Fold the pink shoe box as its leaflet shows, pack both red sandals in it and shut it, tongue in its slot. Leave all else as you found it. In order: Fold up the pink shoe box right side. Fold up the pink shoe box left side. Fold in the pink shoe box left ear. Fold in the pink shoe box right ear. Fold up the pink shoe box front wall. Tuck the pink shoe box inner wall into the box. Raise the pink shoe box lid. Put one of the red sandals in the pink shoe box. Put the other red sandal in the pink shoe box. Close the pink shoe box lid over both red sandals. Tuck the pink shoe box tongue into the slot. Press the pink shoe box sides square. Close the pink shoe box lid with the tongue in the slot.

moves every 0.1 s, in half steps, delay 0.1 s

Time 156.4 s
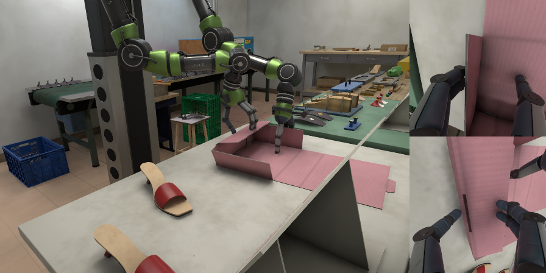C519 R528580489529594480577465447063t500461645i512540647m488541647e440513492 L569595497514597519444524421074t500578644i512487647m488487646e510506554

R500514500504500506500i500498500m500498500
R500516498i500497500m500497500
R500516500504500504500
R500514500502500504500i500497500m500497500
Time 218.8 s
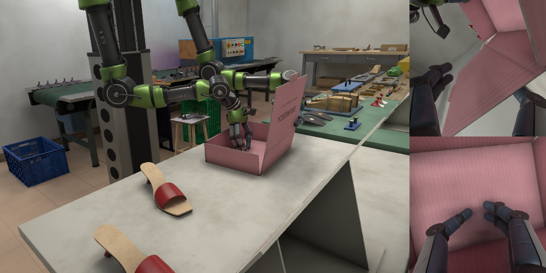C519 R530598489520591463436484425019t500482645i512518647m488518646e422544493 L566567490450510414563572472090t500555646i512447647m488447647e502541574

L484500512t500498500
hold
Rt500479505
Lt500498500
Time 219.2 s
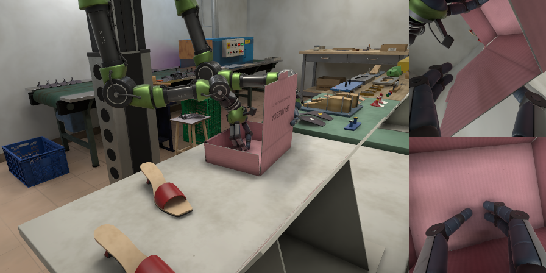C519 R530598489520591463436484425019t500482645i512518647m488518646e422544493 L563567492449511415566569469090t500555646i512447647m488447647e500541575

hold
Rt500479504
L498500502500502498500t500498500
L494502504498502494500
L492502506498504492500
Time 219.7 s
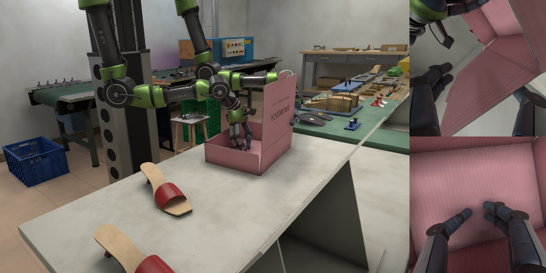C519 R530598489520591463436484425019t500482646i512518647m488518646e422544493 L563567492448511415566568469090t500554646i512447647m488447647e500541575

L490502508498504492500
Rt500478504 L490502508498504492500
L488502508498504492500
L488502508496504490500
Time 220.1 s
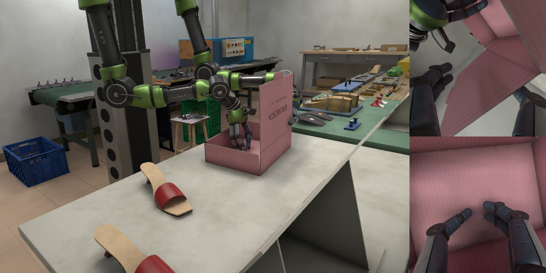C519 R530598489520591463436484425019t500481646i512518647m488518646e422544493 L562568493447513416569564466090t500554645i512447647m488447647e499542575

L490504508496504490500
L490504510496504492500
L490504510498504494500
L490504510498504494500
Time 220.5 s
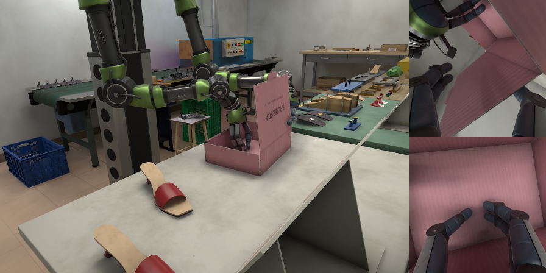C519 R530598489520591463436484425019t500481646i512518647m488518646e422544493 L560568495446514417572559463091t500556645i512447647m488447647e497542576

L488506510500504494500t500496501
L486506512500502494500
Rt500478503 L484506512500502494500t500494501
L484506512498504494500
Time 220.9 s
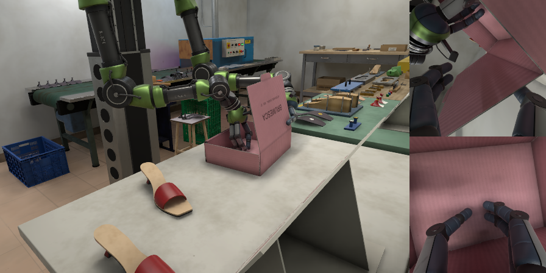C519 R530598489520591464436484425020t500481646i512518647m488518646e421544493 L559569496445516418574555461093t500557645i512447647m488447647e495543577

L486508510498504496500t500492501
L488508508500504498500
Rt500479504 Lt500491501
Lt500490501
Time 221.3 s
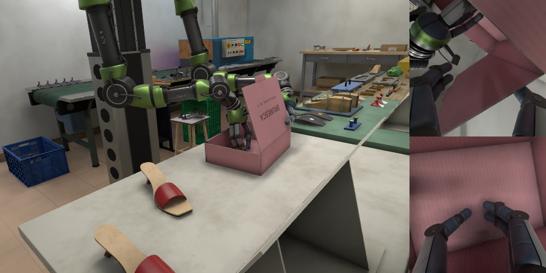C519 R530598489520591464436484425021t500480645i512518647m488518646e421544493 L558569497444517418575552459093t500558645i512447647m488447647e494543577

Lt500489501
L492504502
Lt500489501
Rt500479505 Lt500488501
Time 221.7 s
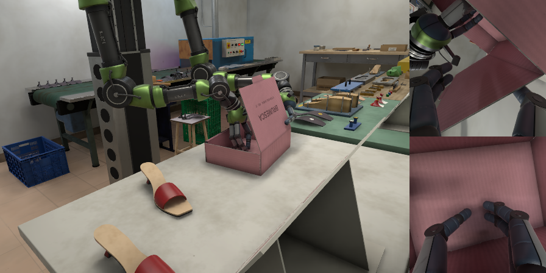C519 R530598489520591464436484425021t500480645i512518647m488518646e421544493 L558569497444517419575552459092t500557645i512447647m488447647e494543577

Rt500480505 L494504502502500504500
L506502498504496512500
L520498494506490518500t500488501
L532492490508488522500t500488500
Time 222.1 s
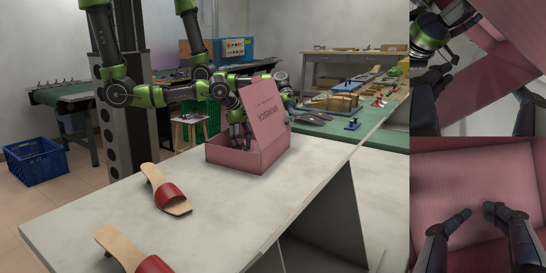C519 R530598489520591464436484425021t500480646i512518647m488518646e421544493 L559569497445516418575554461090t500554646i512447647m488447647e494543577

L538488488508486524500
Rt500481504 L538486484508484526500t500494500
L536486482508482526500t500498500
L534482478508482526500t500501500
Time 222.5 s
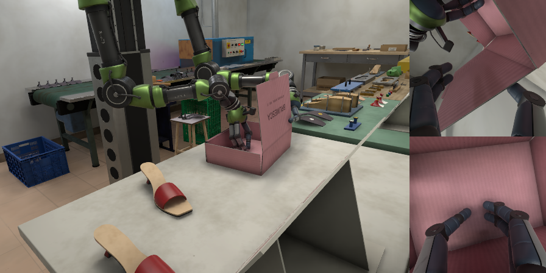C519 R530598490520591464436484425021t500480646i512518647m488518646e421544493 L565567494451511413568567470081t500546646i512447647m488447647e499541575

L532480476508482526500t500503500
Rt500482504 L530478476508482528500t500504500
L532478474506482528500t500504500
L532482476506482526500t500504500
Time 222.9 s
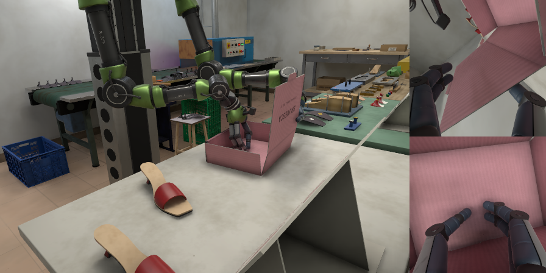C519 R530598490520591464436484425021t500480646i512518647m488518646e421544493 L570564491458509410561577479085t500549646i512447647m488447647e502541574

L534484476506482524500t500504500
Rt500482504 L534486476508484522500t500503500
L534486476508484522500t500502500
Rt500483504 L536488476506486522500
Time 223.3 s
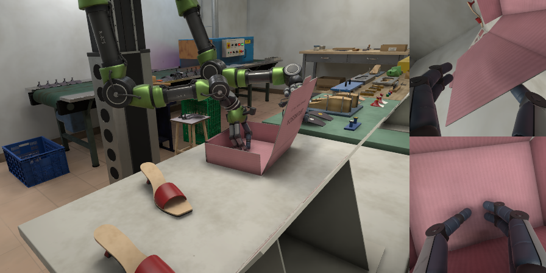C519 R530598490520591464436484425021t500480646i512518647m488518646e421544493 L576561486466506406551585488090t500554646i512447647m488447647e505539572

L536490474506486520500
Rt500483503 L536492474506486520500
L534494476506486520500
L534496476506486520500
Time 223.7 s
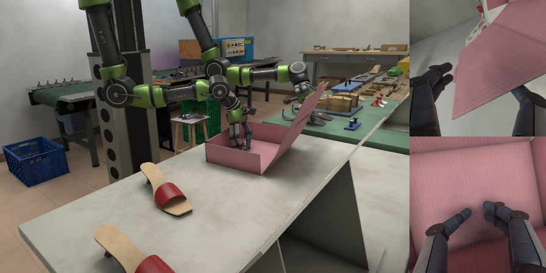C519 R530598490520591464436484425020t500480646i512518647m488518646e421544493 L582559482473506404540591494090t500555646i512447647m488447647e510537569

L538500476506486520500
L538504476506486518500
Rt500484504 L540506476506488518500
L536508478506488516500
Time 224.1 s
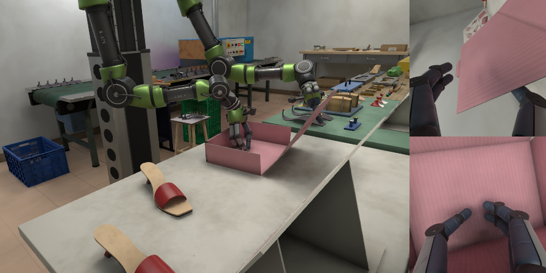C519 R530598490520591464436484425020t500480646i512518647m488518646e421544493 L590560477481506402528596501090t500555646i512447647m488447647e516534566

L536508478504488516500
L536508478504488518500
L538508478506488518500
L538510478506488518500
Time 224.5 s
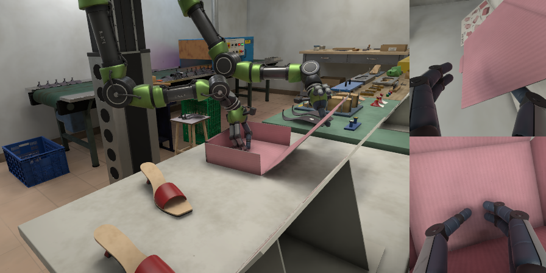C519 R530598490520591464436484425020t500480646i512518647m488518646e421544493 L596561474487507401518598505090t500555646i512447647m488447647e522530563

L536514478506488516500
Rt500484504 L534520478504488516500
L532522478504488516500
L530526480506488516500
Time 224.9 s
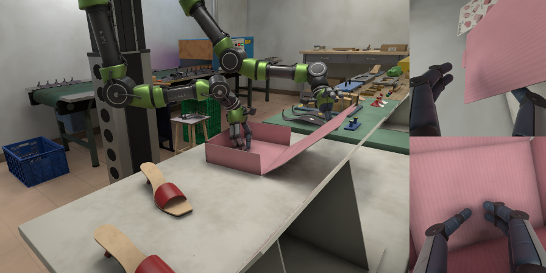C519 R530598490520591464436484425020t500480646i512518647m488518646e421544493 L602564470493509401508599508090t500555646i512447647m488447647e528526559

L526524484506490514500
L518516490504492510500
Rt500485504
hold
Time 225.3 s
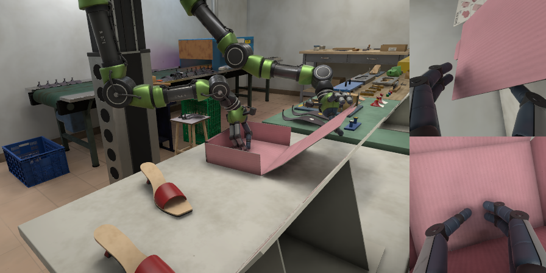C519 R530598490520591464436485425020t500481646i512518647m488518646e421544493 L606567468497511401501599511090t500555646i512447647m488447647e532522557

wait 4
L500502498
L502502498
hold
hold
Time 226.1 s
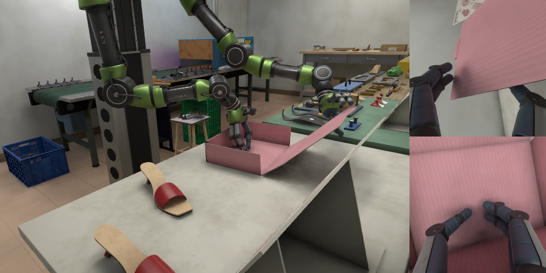C519 R530598490520591464436485425020t500481646i512518647m488518646e421544493 L606567467498511401501599511090t500555646i512447647m488447647e532522557

hold
L500498500
R494510498e506490500 L500488500e502490500
R494494498e506472500 L500472500e502472500
R496474498e506456500 L500454500e502456500
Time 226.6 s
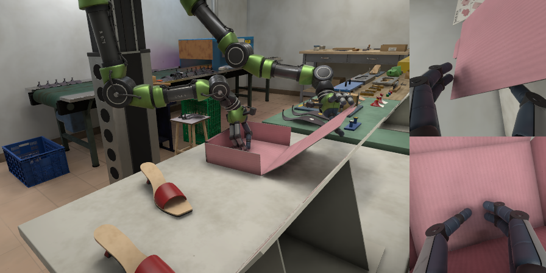C519 R530598490520591464436484425021t500480646i512518647m488518646e421544493 L606567467498511401501599511090t500555646i512447647m488447647e532521557

R498458500t500488502e506446500 L498444502e500446500
R500450502t500499500e506446500 L496446502e502444498
R496460502t500511497e504458500 L494460502e504454498
Rt500513497
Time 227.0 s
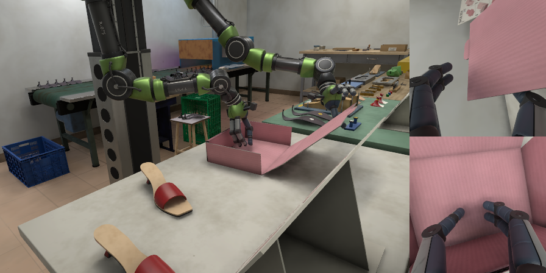C519 R530591489519591463436483425032t500468649i512518647m488518646e422534493 L607558467498511401500599511090t500555646i512447647m488447647e532512557

Rt500510497 L496492500
hold
Rt500502499
hold
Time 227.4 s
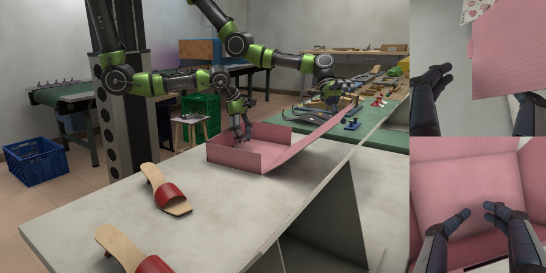C519 R530590489518591463436483425021t500480646i512518647m488518646e422533493 L607556467498511401500599511090t500555646i512447647m488447647e532511557

hold
R498478498t500497500i500503500m500503500
R498456496t500489500i500512500m500511500
R500438492t500481500i500520500m500519500
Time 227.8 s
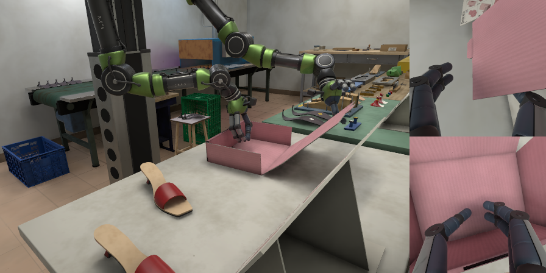C519 R530587489519591463436483425027t500477645i512521647m488521646e422533493 L607556467498511401500599511090t500555646i512447647m488447647e532511557

R500436488498498500500t500479500i500522500m500522500
R500452470488492500500m500516500
R500470450476482502500
R500484434468476502500
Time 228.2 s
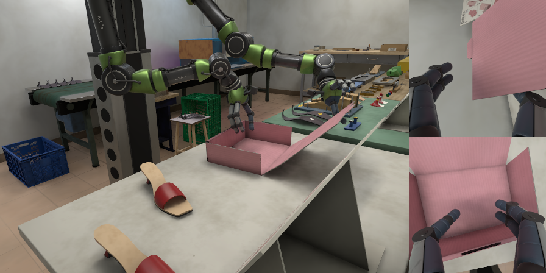C519 R530579486520590460438480424066t500458646i512541647m488541646e422533493 L607556467498511401500599511090t500555646i512447647m488447647e532511557

R502486426464472504500
R502486426464472504500
R502484428464472504500
R500484432466472506500
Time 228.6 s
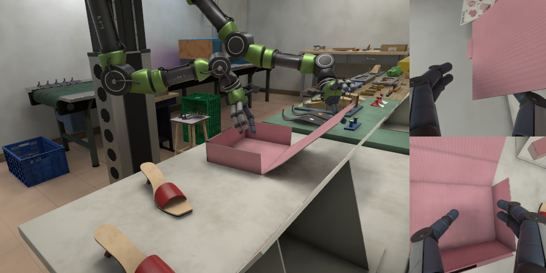C519 R531576473526581447451463421069t500456645i512542647m488543646e422533493 L607556467498511401500599511090t500555646i512447647m488447647e532511557

R498482434466470508500
R496482436466470508500
R496482438466470510500
R494482440468470510500
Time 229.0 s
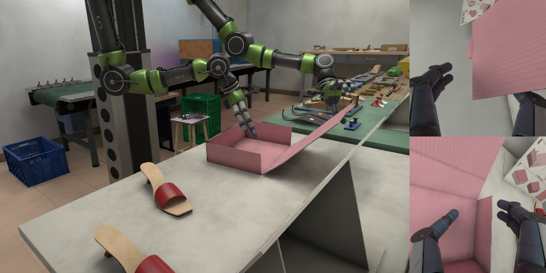C519 R531573462533570437467446423069t500456645i512543647m488543646e422533492 L607556467498511401500599511090t500555646i512447647m488447647e532511557

R494482444468470512500
R492484446470470514500
R492486448470470516500
R490486450470470516500
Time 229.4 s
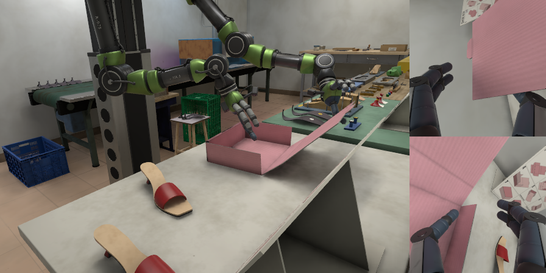C519 R531570451541559431487429431069t500456645i512543647m488543646e421533492 L607556467498511401500599511090t500555646i512447647m488447647e532511557

R488488452472468518500
R488488456472468518500
R488490456474468520500
R486490460476468520500
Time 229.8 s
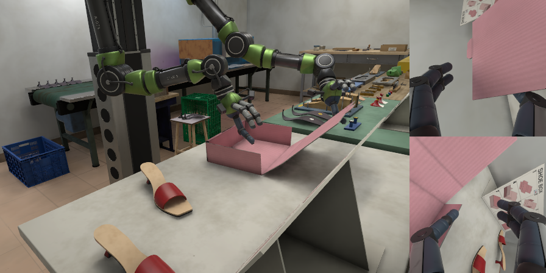C519 R529568443549553430508418444069t500456645i512543647m488543646e420533491 L607556467498511401500599511090t500555646i512447647m488447647e532511557

R484492462476468522500
R484492464478468522500
R484496464478470524500
R482498466480470526500
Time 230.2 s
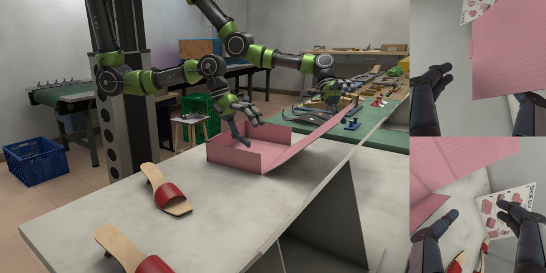C519 R527567436555550433528414458069t500456645i512543647m488543646e419533491 L607556467498511401500599511090t500555646i512447647m488447647e532511557

R480502472482470526500
R486502482488478518500
hold
R496500498
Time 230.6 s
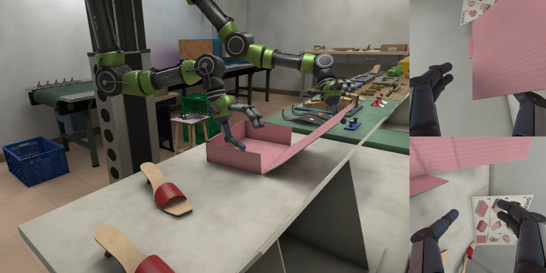C519 R525567432558552437543415470069t500456645i512543647m488543646e419533491 L607556467498511401500599511090t500555646i512447647m488447647e532511557

hold
hold
R488502492496490510500
R478506484490480518500
R468508476488472526500
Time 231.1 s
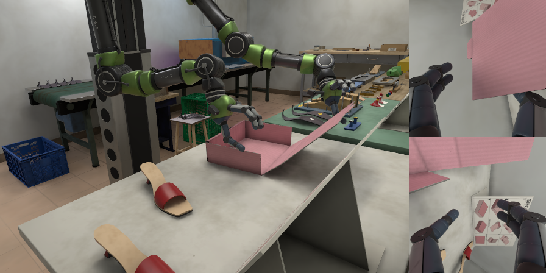C519 R524568431559553439549416475069t500456645i512543647m488543646e419533491 L607556467498511401500599511090t500555646i512447647m488447647e532511557

R464508476488468530500
R462506476490468532500
R460508476490468532500
R460510480492470532500
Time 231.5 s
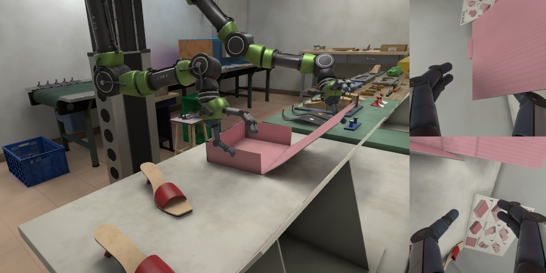C519 R518569427560560447566426491069t500456645i512543647m488543646e418534491 L606556467498511401500599511090t500555646i512447647m488447647e532511557

R458514482494470532500
R456512484496470532500
R452512484496470534500
R450512486498470534500
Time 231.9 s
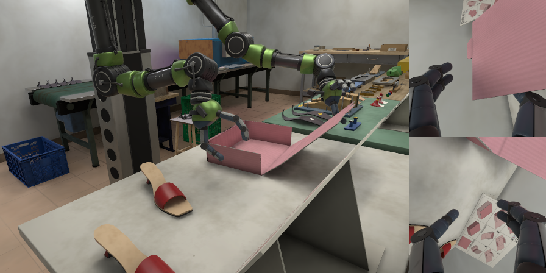C519 R512572425557568454578438505069t500456645i512543647m488543646e417534491 L607556467498511401500599511090t500555646i512447647m488447647e532511557

R446514486500472534500
R444514488502472534500
R440514490504472536500
R436514494506472536500
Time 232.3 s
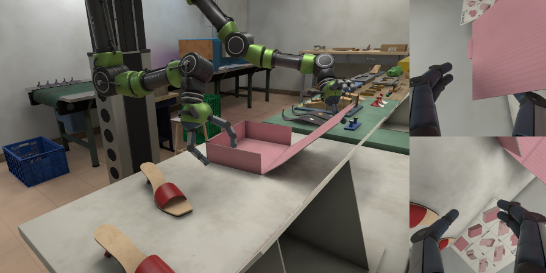C519 R501575422548580465588457521069t500456645i512543647m488543646e417534490 L606556467498511401500599511090t500555646i512447647m488447647e532511557

R430514496508472536500
R428512498510474536500
R426510500512474536500
R426506500514476534500
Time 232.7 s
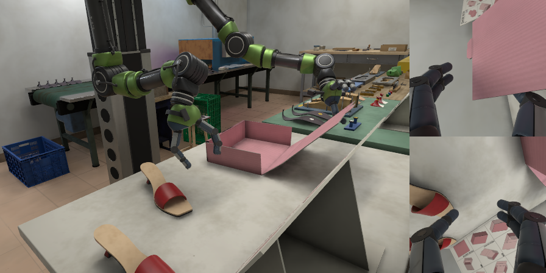C519 R491577422537590475590472532069t500456645i512543647m488543646e416534491 L606556467498511401500599511090t500555646i512447647m488447647e532511557

R424504502514476534500
R424500502516476534500
R422500504518476534500
R422498508520476534500
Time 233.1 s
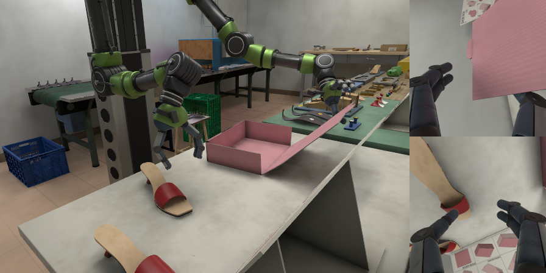C519 R476578422518598490588488545069t500456645i512543647m488543646e415534491 L606556467498511401500599511090t500555646i512447647m488447647e532511557

R422498512522478534500
R420496516524478534500
R424494516524480530500
R444494512518486522500
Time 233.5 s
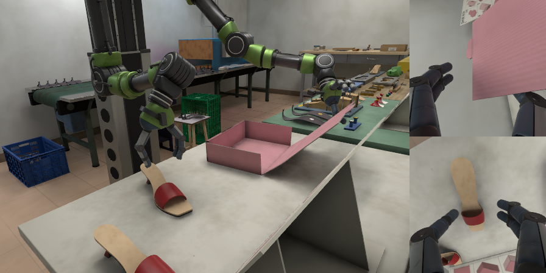C519 R464578424502600503584497555069t500456645i512543647m488543646e415534491 L606556467498511401500599511090t500555646i512447647m488447647e532511557

R470496506
hold
hold
hold
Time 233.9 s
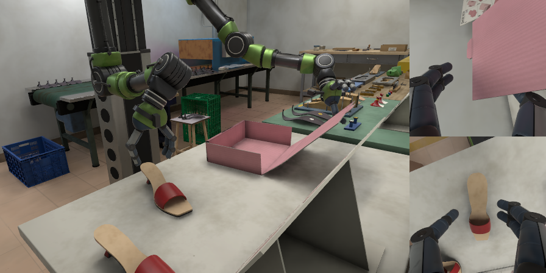C519 R458577425494599509581500558069t500456645i512543647m488543646e415534491 L606556467498511401500599511090t500555646i512447647m488447647e532511557

hold
R498516502m500499500
R500532504t500506500i500496500m500496500
R500542504t500503500i500497500m500497500
R500544504t500508500i500494500m500494500
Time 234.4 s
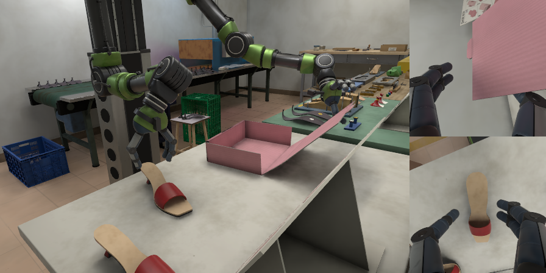C519 R459581426494599509581500558064t500460645i512540647m488540646e414534491 L606556467498511401500599511090t500555646i512447647m488447647e532511557

R498542502t500499500i500499500m500499500
R496542502i500501500
R498540502t500497500i500502500m500502500
R498538502
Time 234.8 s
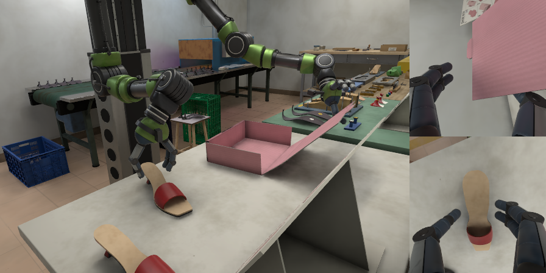C519 R459588426494599509581500558062t500460646i512539647m488539646e414534492 L606556467498511401500599511090t500555646i512447647m488447647e532511557

R500526502
R498514502
hold
hold
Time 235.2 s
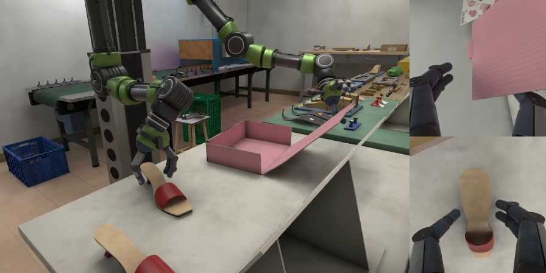C519 R459592426494599508581500558063t500459646i512540647m488540646e414534492 L606556467498511401500599511090t500555646i512447647m488447647e532511557

hold
Rt500504500i500496500m500496500
Rt500505500i500495500m500495500
Rt500505500i500495500
Rt500505500i500495500m500495500
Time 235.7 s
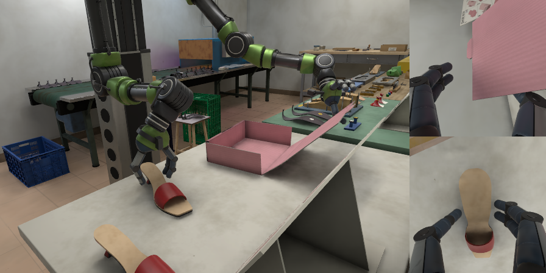C519 R459592426494599508581500558055t500463646i512536647m488536646e414534492 L606556467498511401500599511090t500555646i512447647m488447647e532511557

Rt500505500i500495500m500495500
Rt500505500i500495500m500495500
Rt500505500i500495500m500495500
Rt500505500i500495500m500495500
